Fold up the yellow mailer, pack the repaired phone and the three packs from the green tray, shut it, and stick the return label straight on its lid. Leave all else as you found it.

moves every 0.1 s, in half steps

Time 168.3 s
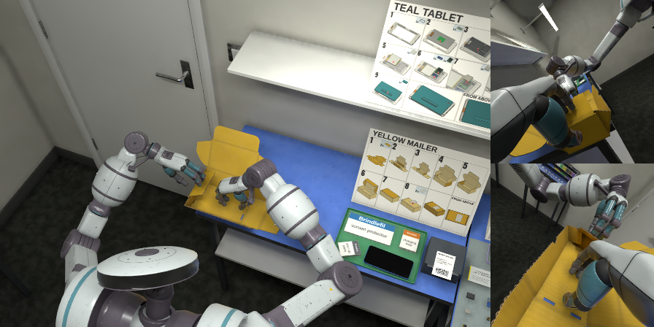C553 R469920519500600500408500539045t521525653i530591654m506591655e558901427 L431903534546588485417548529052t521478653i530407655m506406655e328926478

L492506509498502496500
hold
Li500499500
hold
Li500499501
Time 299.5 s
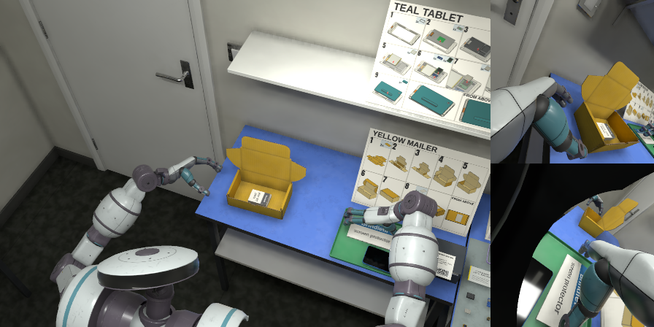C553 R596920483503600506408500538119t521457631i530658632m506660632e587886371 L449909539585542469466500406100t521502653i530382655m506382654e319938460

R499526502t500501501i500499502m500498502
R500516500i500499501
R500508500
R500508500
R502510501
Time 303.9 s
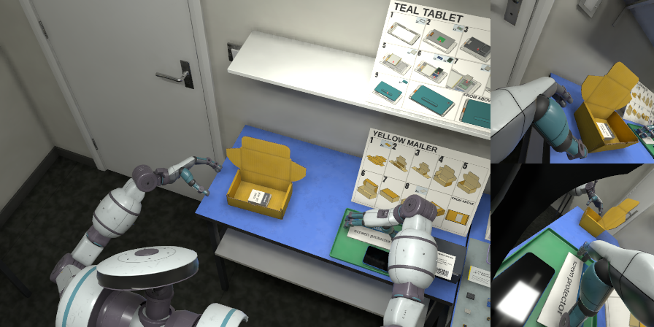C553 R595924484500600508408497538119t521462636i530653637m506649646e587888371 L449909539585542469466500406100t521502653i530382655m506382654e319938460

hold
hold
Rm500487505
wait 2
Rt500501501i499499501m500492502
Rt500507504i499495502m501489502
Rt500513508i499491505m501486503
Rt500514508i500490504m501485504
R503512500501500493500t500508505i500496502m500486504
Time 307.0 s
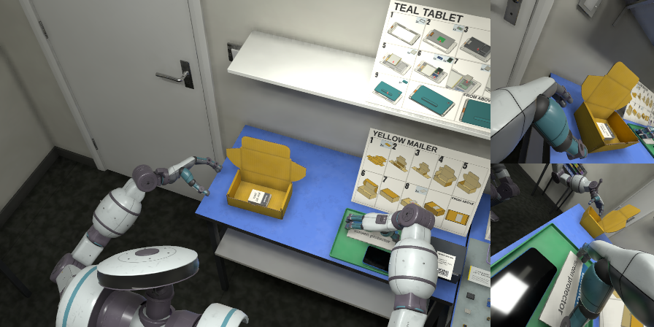C553 R596923484506597522407497538119t522467640i529648640m505646647e588887361 L449909539585542469466500406100t521502653i530382655m506382654e319938460

R499498502
Rt500502501i501500500m501492503
R500498500t500503502i500499501m501492503
R500498500t500503502m501494502
R500494500t500503502m501494502
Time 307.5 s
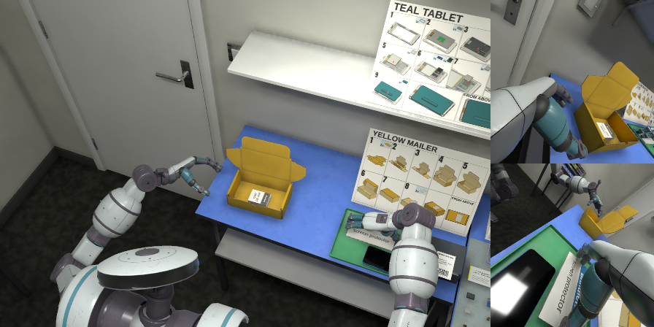C553 R595922484505597522408496538119t522469642i529647641m505640649e588886361 L449909539585542469466500406100t521502653i530382655m506382654e319938460

R500492500t500504501i500498501m501494502
R499490502i500498501
R499490502t500504501i500498502m500495502
Rt500504502i500497502m500497502
Rt500504502i500497502m500497501
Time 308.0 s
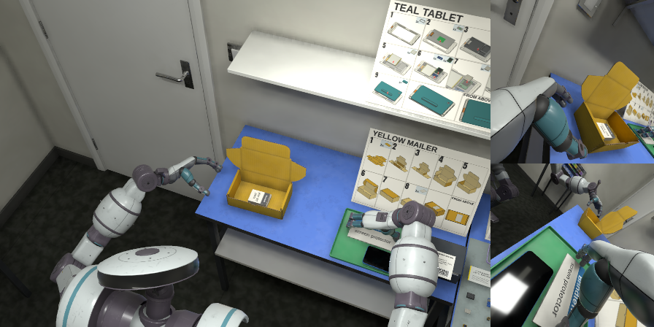C553 R595920484506597522408497538119t522475644i529643644m506633652e588886361 L449909540585542469466500406100t521502653i530382655m506382654e319938460

Rt500498500i501502499m500501500
Rt500501502i501500502m500498502
Rt500503503i500499502m500497502
Rt500504503i500496503
Rt500503502i500494504m500494501
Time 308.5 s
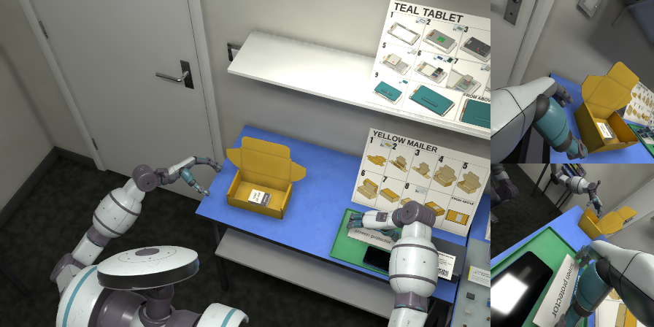C553 R595920484506597522408497538119t522477647i530642646m506631654e588886361 L449909539585542469466500406100t521502653i530382655m506382654e319938460

R500500500t500501500i500496503m500508496 L501496498
R500492500497506500500t500497497i500501499m500512492 L508474485502500510500
R500480500493514499500t503494496i500503497m500515491 L516446469508502521500
R502472501492518501500t499495497i500504497m500508495 L519428458512502529500
R502472501492520501500t499498499m500503499 L523430453512502529500
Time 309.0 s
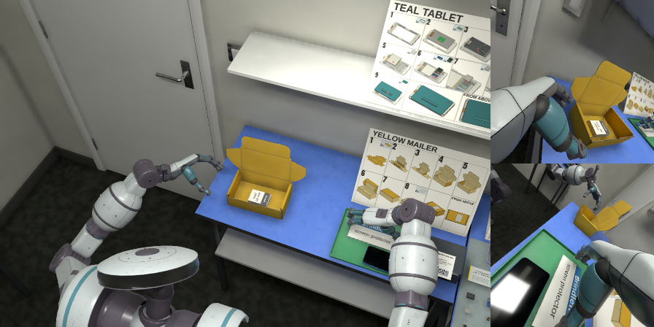C553 R595916484508598517411499546119t522473644i530642645m506644646e588884361 L452899533578555471465500406100t521502653i530382655m506382654e319932467

R504482495493524502500m500500501 L540450458510502525500
R506488487493530505500 L563472462509504524500
R510494480493534508500m500499500 L578484462507504522500
R513494479493536508500 L584482459508502521500
R511496478493534508500e506474457 L587484459508502521500
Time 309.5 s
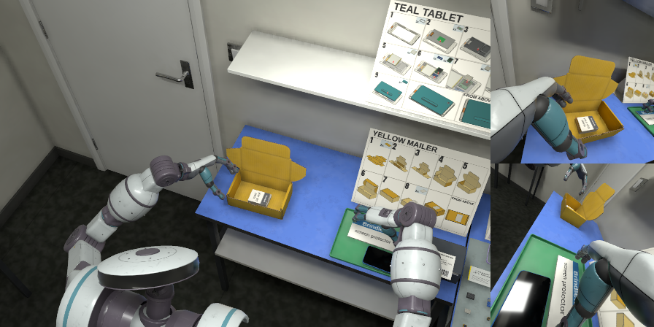C553 R597914480507599508428499569119t521473644i530643645m506643646e589881355 L468893523566571475464500407100t521502653i530382655m506382654e332925481

R511496475493534508500 L588488460510502522500
R511496475493534508500 L588490460510502522500e594466553
R511496478495534509500 L586492456508502521500
R511494478496534507500 L583498461507502517500
R513496477495534506500 L582504468505502512500
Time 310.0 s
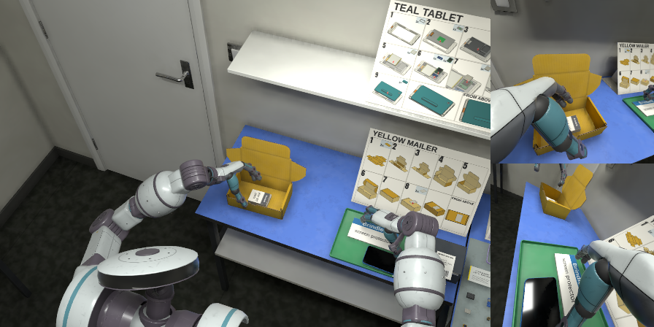C553 R600913474502600501451500587119t521473644i530643645m506643646e590874345 L489892514552583479462500407100t521502653i530382655m506382654e356918493

R518498476496534505500 L579504474505502510500
R524502476499534502500 L579504474505500510500
R527504473502532501500 L579504474505500510500e580478515
R525502474502532501500 L579504474505500510500
R524502473500532500500 L578506475503500508500
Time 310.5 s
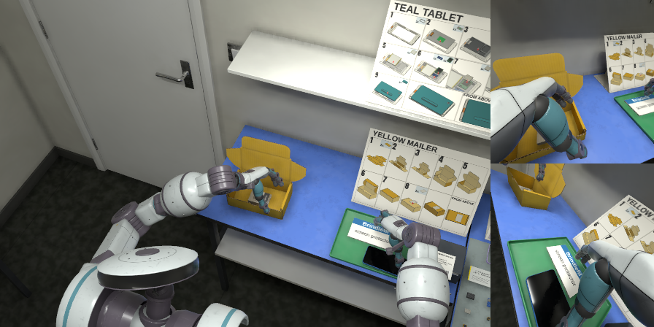C553 R606913467499600500479500598119t521473644i530643645m506643646e590865335 L508893507545588481461500408100t521502653i530382655m506382654e377913497

R522502472501532498500 L578510475503500508500
R524500470501532498500 L578510475503500508500
R526500470501534498500 L579508474505502510500e579474501
R525500471500534500500 L583510472
R525500474500530500500 L586516475
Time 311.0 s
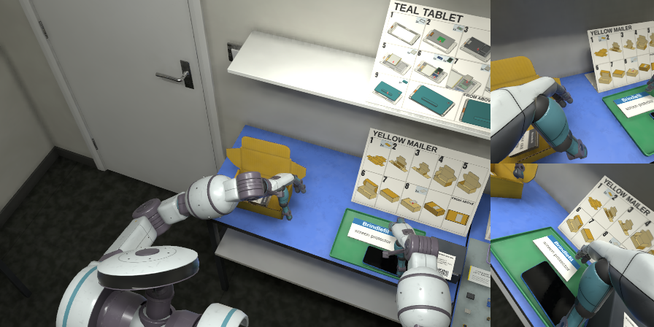C553 R612913460500600500508500600119t521473644i530643645m506643646e588854325 L528896501538591483460500408100t521502653i530382655m506382654e397908497

R517500483500520500500 L588520476e573494484
L589520477
L589518477
R500500500 L591522476
L589522474e563474483
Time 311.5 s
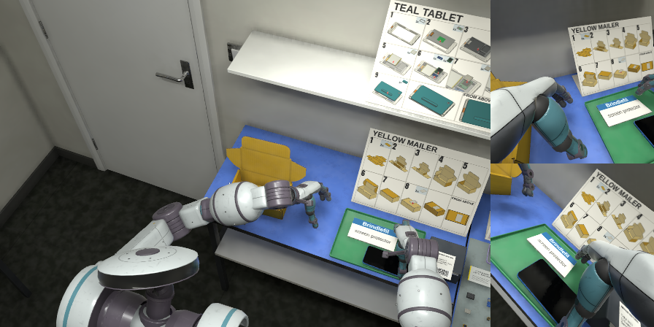C553 R614913459500600500514500599119t521473644i530643645m506643646e587851323 L551901495538591483460499408100t521502653i530382655m506382654e416907492

L589520472e550440504
L589516474e544410520
L589518474e549402517
L589520477e554398508
L588518479e556400496
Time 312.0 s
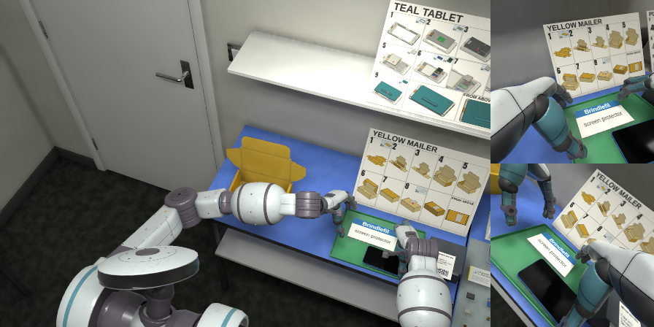C553 R614913459500600499513500599119t521473644i530643645m506643646e587851323 L574906489538591483460500408100t521502653i530382655m506382654e429886494

L559512488e539432495
L525504496
hold
hold
hold
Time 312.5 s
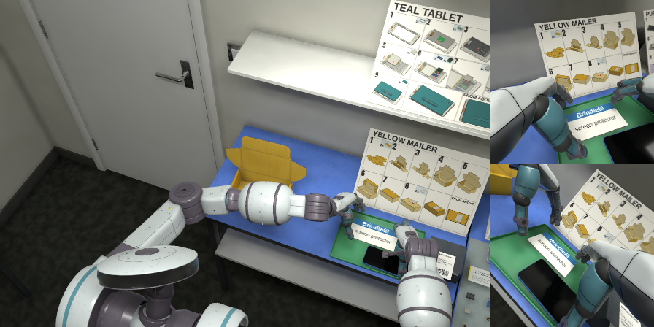C553 R613913459500600500513500599119t521473644i530643645m506643646e587851323 L579907488539591483461500408100t521502653i530382655m506382654e435878493

Rt504503501i500502499
Rt538526507i502510495m500506500
Rt570564497i504520487m500520497
Rt574600473i506527480m500537487
Rt535616449i505519485m501537482
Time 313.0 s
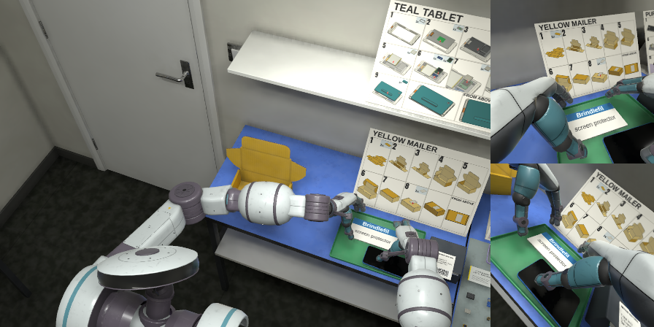C553 R614913459500600500514500599102t600547634i535667630m506672639e587851322 L579907488539591483461500408100t521502653i530382655m506382654e434878493

Rt490597449i503511490m501523485
Rt472558467i502508492
Ri501505496m500503497
Rt488502504i502495506m500478517
Rt490489516i503483516m500409525
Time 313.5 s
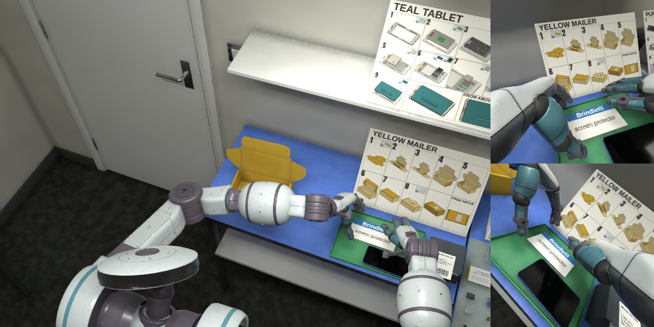C553 R614913459500600500514500599031t577623595i538673625m506676638e587851322 L579907488539591483461500408100t521502653i530382655m506382654e434878493

Rt482479522i503467524m501368483
Rt472478518i502468521m501392436
Rt475484510i500477513m501449433
Rt484490505
Rt495495501m500499492
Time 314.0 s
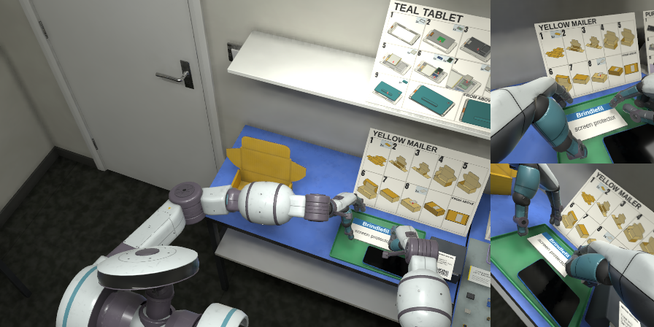C553 R614913459500600500513500599000t545598617i540637649m507549586e587851322 L579907488539591483460500408100t521502653i530382655m506382654e434878493

Rt499497500m500501493
Lt500501500m500501500
Rt499499500 Lt501503500i498497500m500516497
Lt501507500i495492500m501543483
Lt501509499i493491499m502558455
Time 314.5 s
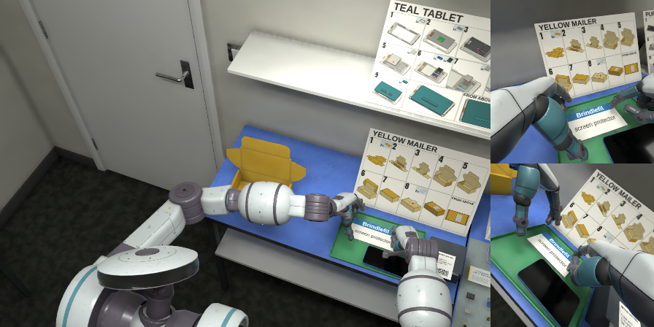C553 R614913459500600500513500599000t544596617i540637649m507550580e587851322 L579907488539591483461500408093t522507653i527375655m506412645e434878493

Lt500508498i494493498m502545446
Lm502521457
Li498498499m501505480
hold
Lt500501500
Lm500500499
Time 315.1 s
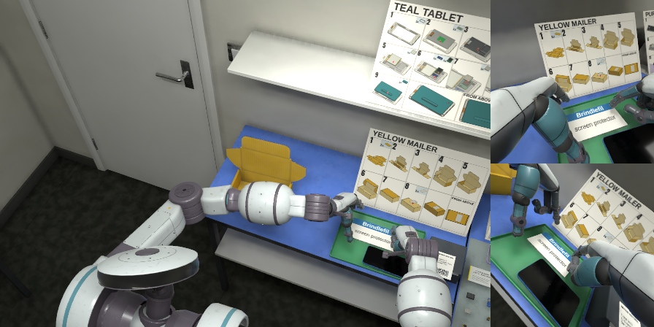C553 R614913459500600500513500599000t544596617i540637649m507550580e587851322 L579907488539591483461500408085t522514652i522372653m508446594e434878493

hold
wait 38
R516508490 L507504498t500491502i500504501e506490500
R536518481 L514510496t500490501i500505501e510482498
R547526474 L520512496t500491501i500505501e514478496
R545526476 L520514496t500495500i500502499e515480495
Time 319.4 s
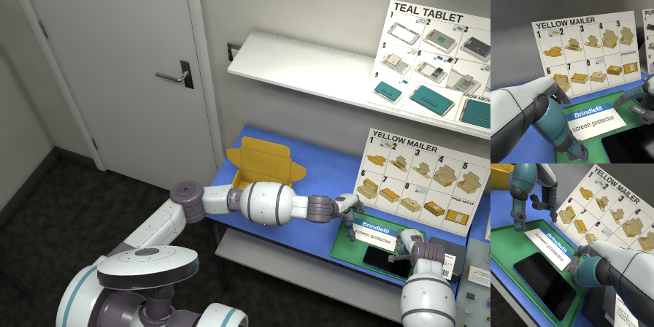C553 R619916456500600500513500599000t544596617i540637649m507550580e587850322 L581909487539591483460500408071t522505653i522382656m508445593e436875492

R527522484 L520514496e515480495
R509516492 L520514496i499497498e517482493
R500512497 L520512496i499496498e518480492
R498512499 L520512496i500495498e516482490
R498510499 L513512498i500494498
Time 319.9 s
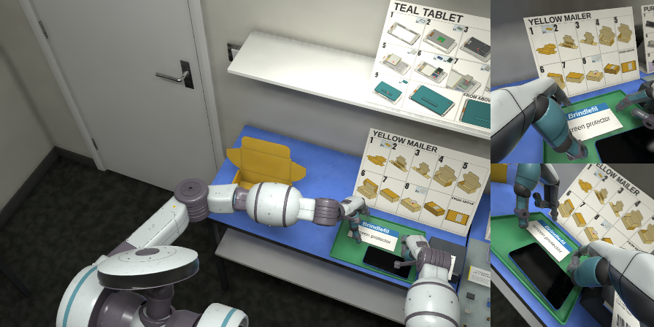C553 R623920453500600500513500599000t544596617i540637649m507550580e587849321 L586912486539591483461500408067t522503653i521386657m508445593e440870491

R497512500 L505512497t500494501i500495499m500500499
R500506503500490500500 L502512501t500499500i500491498m500501500
R502502510500480500500 L502510501i500496498
R505498512502474501500 L502512501m500500501
R504500514500472500500 L503510500
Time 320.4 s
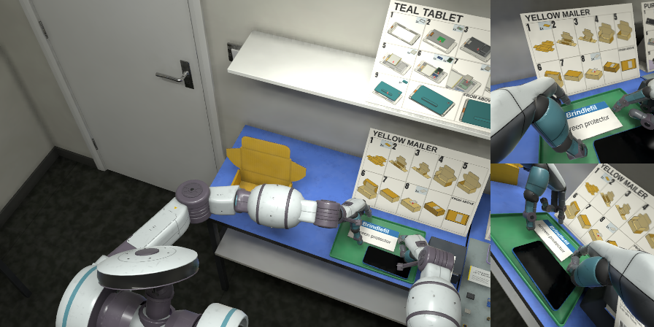C553 R623922455500600500502500600000t544596617i540637649m507550580e587853323 L587915486539591483461500408067t522501653i522381655m508446593e441872490

R504500514500472500500 Lt500497500
R504500514500474500500 L501502498t500501500i500501500
R504500514500474500500 Lt500501500
R505500512500474500500
R504502514500472500500
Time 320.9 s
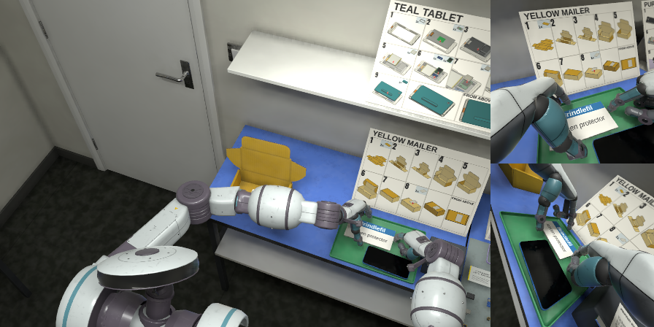C553 R624921458500600501479500598000t544596617i540636649m507550580e589862330 L588916486539591483461500408068t522502653i522382655m508446593e441872490

R504504514499472502500
R504502514499474502500
R505502512500474500500
R506502511498474499500
R504500511498474499500
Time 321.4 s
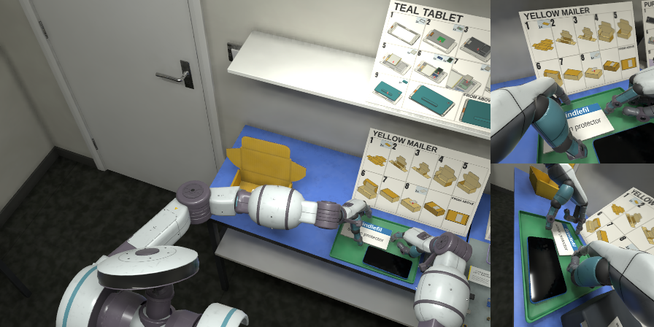C553 R625922461500600501456499590000t544596617i540636649m507550580e590871340 L588916486539591483461500408068t522502653i522382655m508446593e441872490

R503500508498484499500
hold
hold
hold
hold
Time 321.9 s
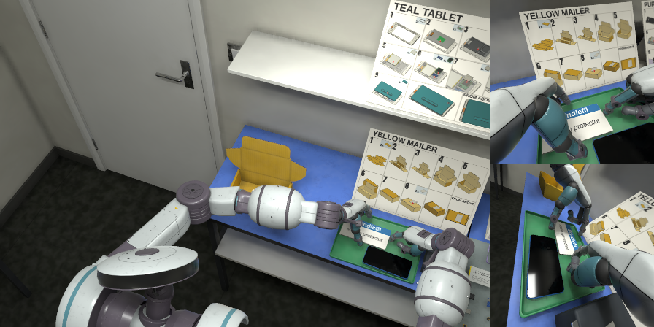C553 R625922462500600500450500587000t544596617i540636649m507550580e590874343 L588916486539591483460500408068t522502653i522382655m508446593e441872490

L500508500
Ri500499500 L498514499501500498500
L498520499503500500500
L500520500503502500500e499504502
Re502496501 L503516500
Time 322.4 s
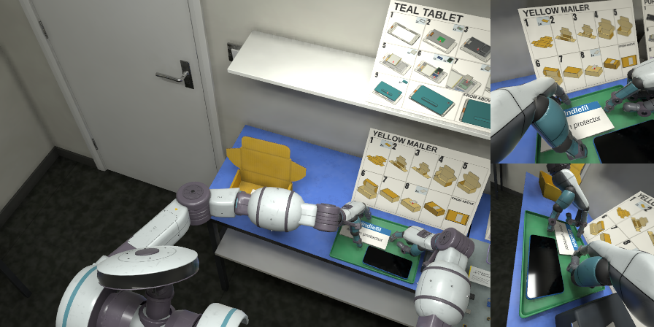C553 R625922462500600500450500587000t544596617i540636649m507550580e590874343 L587919486539591484460501408068t522502653i522382655m508446593e441874489

Ri501499501 L502512501
L502506501
L502508501
Ri499500500 L503508500t499499500
hold
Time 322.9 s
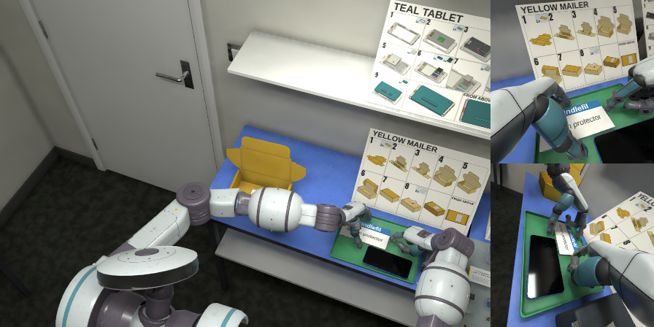C553 R625922462500600500450500587000t544596617i540636650m507550580e590873343 L588920486539591484460501409068t522503653i522382655m508446593e441874489

Ri500501499 Lt498499501
hold
Lt498499500
Lt498499500
R497502503
R495502503
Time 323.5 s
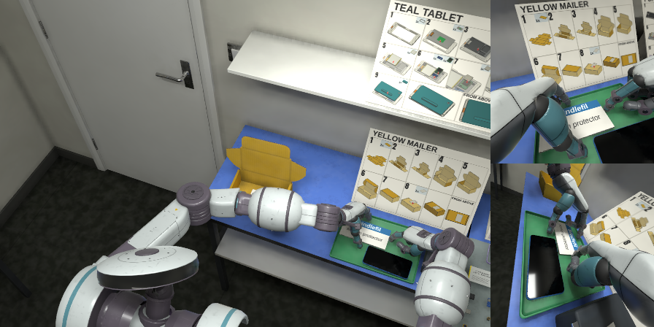C553 R625922462500600500450500587000t544596617i540636649m507550580e590873343 L588920486539591483459500409068t522502654i522382655m508446593e441874489

Lt498498500
R497500500 Lt498498499
Ri500500501
hold
R502502501 Lt498498500
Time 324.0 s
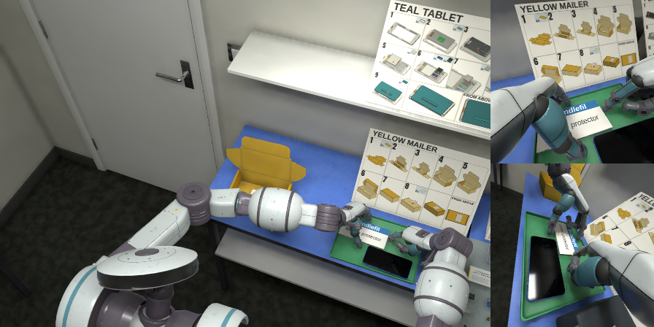C553 R624922462500600500450500587000t544596617i540637650m507550580e590873343 L588920486539591483459500409068t522502653i522382655m508446593e441874489

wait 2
Ri500500499 Lt497498501
hold
R502504501i500501499
Ri499500500
Ri500499500
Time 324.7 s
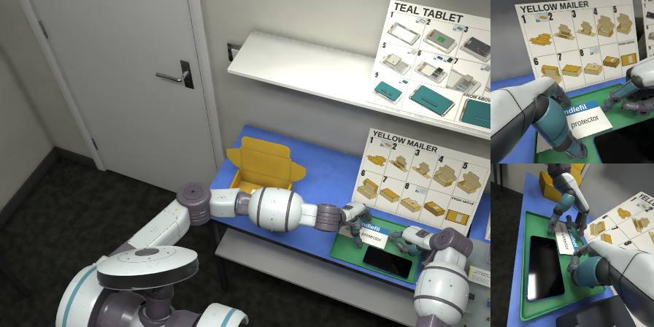C553 R624922463500600500450500587000t544596617i540636649m507550580e590873343 L588920486539591483460500409068t521502653i522382655m508446593e441874489

hold
hold
R499502502i500499501
R497502503
R496502505i499499501
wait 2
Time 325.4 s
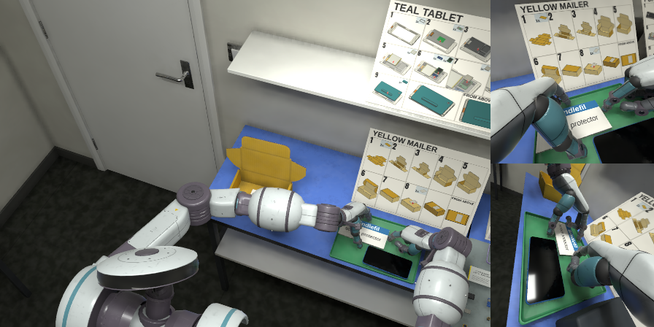C553 R623922463500600500450500587000t544596617i539635650m507550580e590873343 L588920486539591483460500409067t521502654i522382655m508446593e441874489

Ri500501500
hold
Ri501502499
hold
R499502502i501502499 Lt498498499
Ri501502499
R497500503i501503499
R497498503
R496494502
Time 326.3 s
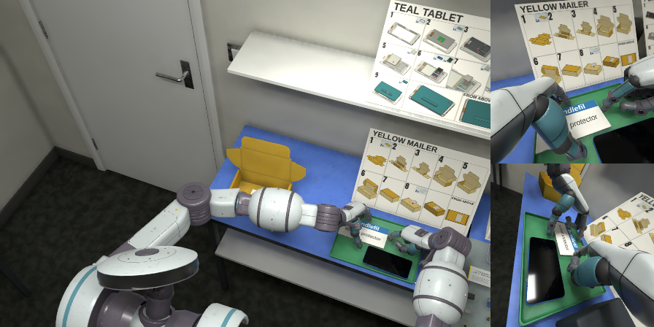C553 R623922463500600500450500587000t544596617i539635650m507550580e590873343 L588920486539591483459500409068t521502652i522382655m508446593e441874489

R497492500i502503499
R497490500 Lt498498501
R499490502
R499490502i503503498
R500490503i503504498
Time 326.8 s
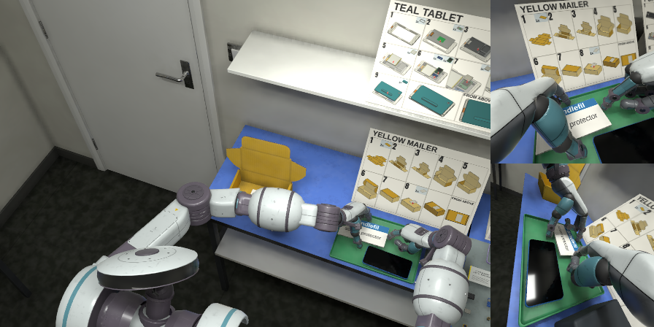C553 R623920463500600500451500587000t544596617i539635650m507550580e590873343 L588920486539591483460500409068t521502653i522382655m508446593e441874489

R499492502i503504498
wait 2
R499500502
hold
Ri503504499 Lt499497500i500501500
L500508500t500495500i500504500
hold
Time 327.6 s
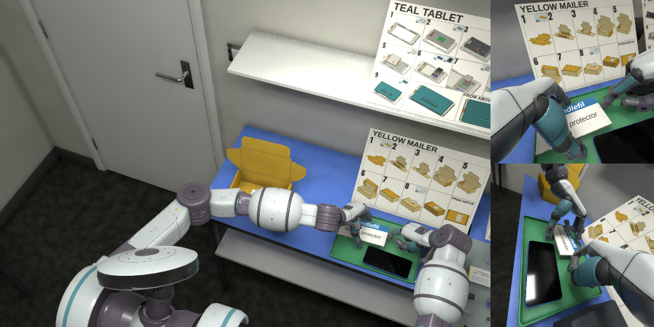C553 R623918463500600500451500587000t544596617i540636650m507550580e590872343 L588920486539591483459500409067t521502653i522384655m508446593e441874489

Lt500494500i499504499
Ri503505497 Lt500493501i500504500
Li500504500
Lt500492500i500501500
Lt500493500
Lt499494500i500499500
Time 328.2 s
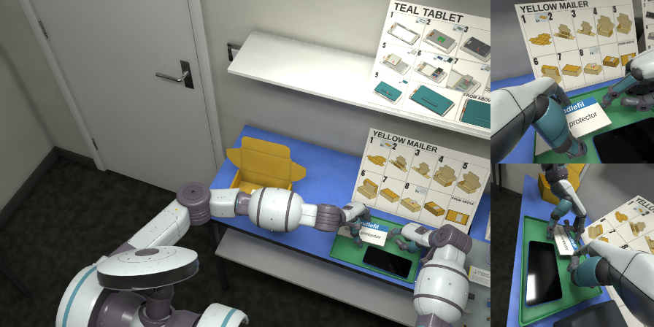C553 R623918463500600500451500587000t544596617i541636649m507550580e590872343 L588920486539591483459500409061t523498653i521388654m508446593e441874489

L500506500t499493500
Lt499492500
Ri502504499
Lt498492500i500501500
Lt498493501
Lt498493501
Ri501503499 Lt498493500
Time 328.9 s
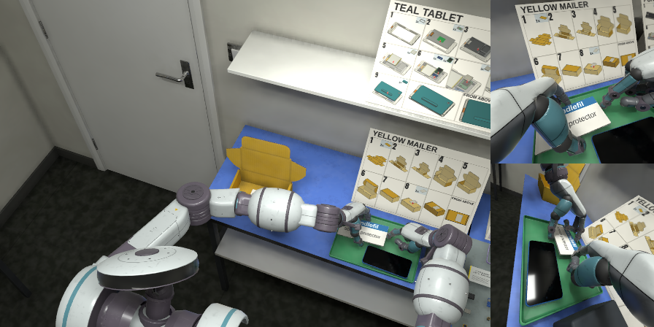C553 R623918463500600500451500587000t544596617i541637650m507550580e590872343 L587920485539591483460500409055t523491653i521387654m508446593e441874489

Lt498495500
hold
Ri501504498 Lt498495500
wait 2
Ri501503498
Lt498495500
hold
Lt498498500i500503500m500500499
Ri501502499 Lt499492500i501509501m500500497
R507502498 Lt499486500i501515501m500501496
R518502492i501502500 Lt499481499i501518500m500500496
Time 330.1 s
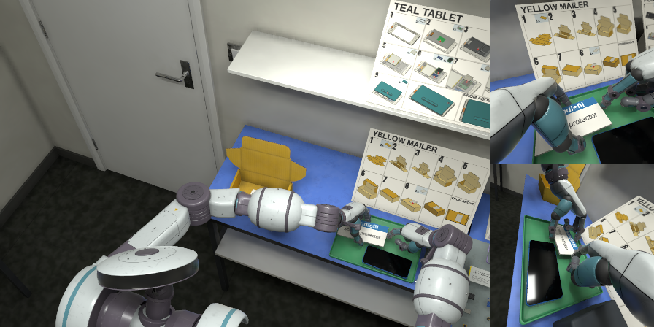C553 R623918463500600500450500587000t544596617i541638648m507550580e590872343 L587920486539591483460500409051t524490653i522391655m508446590e441874489

R516494479500506500500 L502502501i501515500m500500496
R500482463500516500500i499498501 L502494501t499481499i501515500m500500496
R483480450500520500500i499497501 L502488501m500500496
R473490439500520500500 L501482498t500481499m500500496
R469500435502518501500 L497476500i501516500m500500496
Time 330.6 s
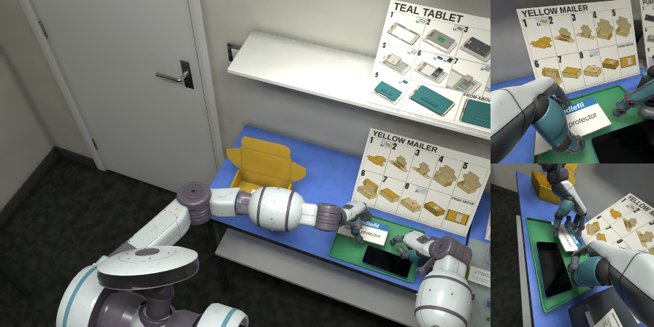C553 R621916452501600500462501593000t544596617i540636649m507550580e589861330 L588918486539591484460501409050t522489653i521391655m508446584e441873489

R470504437502516501500 L490470502501500498500
R472504438502516501500e474402432 L483464507m500500496e485478514
R472504438500516503500 L482462508
R480502453502512501500 L482462508
R490504475 L482464505m500498498e485466517
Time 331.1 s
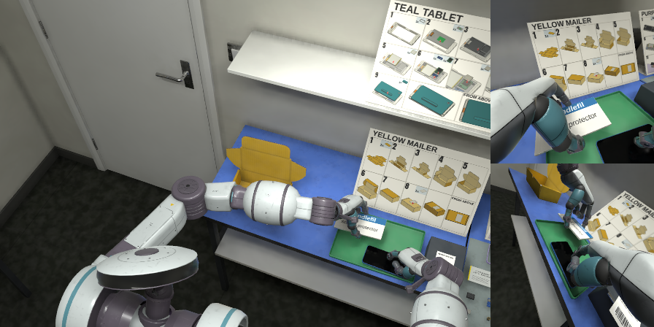C553 R615917438501600500474500597000t544596617i540636649m507550580e583838314 L584909487540590485460502408050t522489653i521391655m508446579e438869492

L474468512500498503500e479446521
R502502501499500502500 L459476520498498506500e468448525
L448480526496498507500
L446482525496498507500
L446486522498496509500e462484522
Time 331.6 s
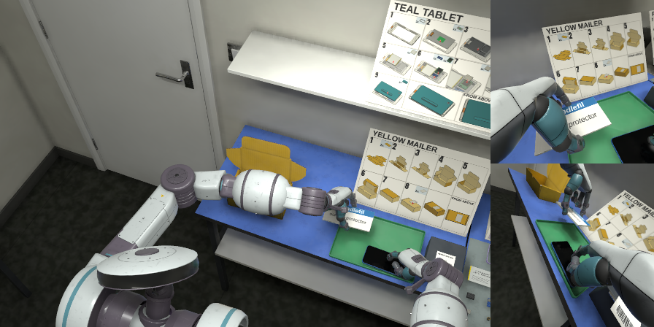C553 R615917438500600500474500597000t544596617i540636649m507550580e583838313 L573903492536592484462499408051t522489653i521391655m508444578e430860498

L447486520498496509500
L461490514
L482494508
hold
hold
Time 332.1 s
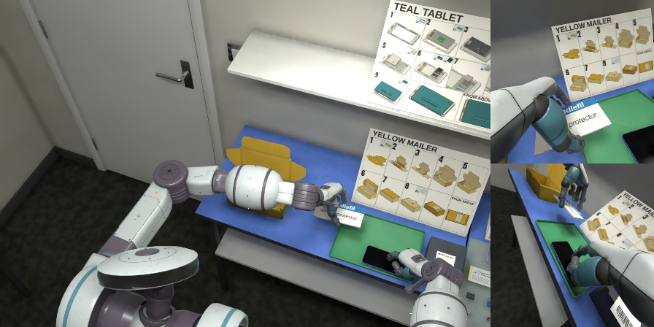C553 R615917438500600500474500597000t544596617i540636649m507550580e583838313 L566902494534593484463497407051t522489653i521391655m508444578e424858501

L500500500t502481499
L492498503
L467496513500500503500e472492513
L445494523502500504500
L433490531502500504500
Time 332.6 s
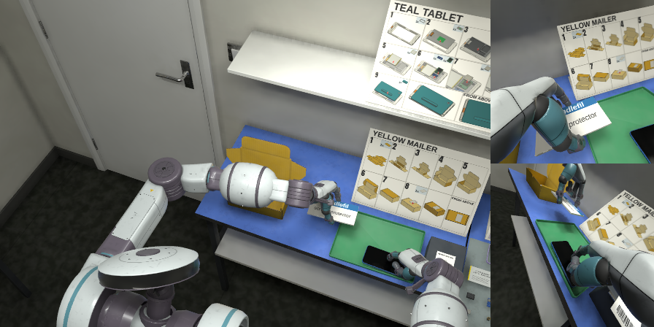C553 R615917438500600500474500597000t544596617i540636649m507550580e583838313 L559901497532593485463497407051t523489653i521391655m508444578e419857503

L433488531500500506500e440488522
L433488531500500506500
L431490530500500506500e436486521
L425498530
L420498533e421496521
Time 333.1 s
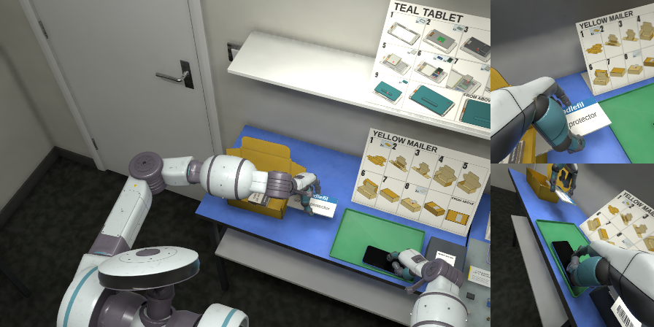C553 R615917438500600500474500597000t544596617i540636649m507550580e583838313 L541899505529595485464497407051t523489653i521391655m508444578e403855509

L416500535
L414498537e412498516
L414502531
L417500528
L418502529e415502505
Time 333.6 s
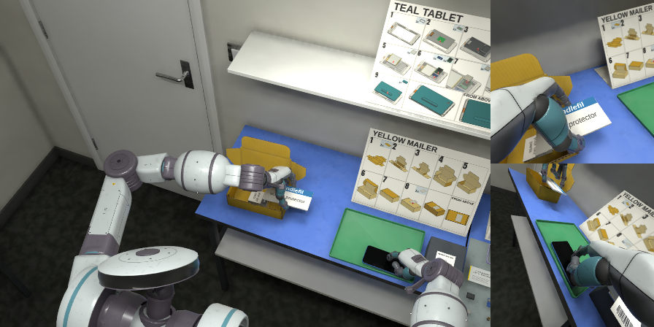C553 R615917438500600500474500597000t544596617i540636649m507550580e583838313 L520899513529594485464497407051t523489653i521391655m508444578e381856513

L424500532
L438502525
L452506519e449502498
L459508517
L459506520
